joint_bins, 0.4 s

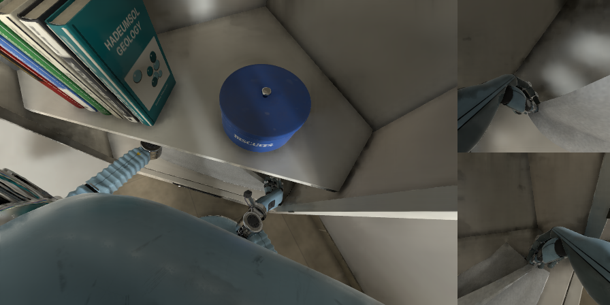R joints 9 15 -43 96 116 62 -26, 445 -89 275, 52 50 -69, 56 -81 -16, 0, tips 15 89 123, 24 93 126, 7 101 128, -11 92 122, -28 96 107. L joints 6 36 -3 97 -74 -50 97, 550 496 426, 36 59 -72, -72 -32 -62, 0, tips 16 -88 123, 25 -99 127, 6 -101 127, -11 -99 123, -27 -101 106. Torso joints 41. Camera 266 21 954, 34 13 -93, 37 -93 0

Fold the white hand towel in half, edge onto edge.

128 128 128 128 128 128 128 0 128 128 128 128 128 128 128 128 128 128 128 128 128 128 128 131 128 128 130 129 127 120 0 128 128 128 128 128 128 128 128 128 128 128 128 128 128 128 128
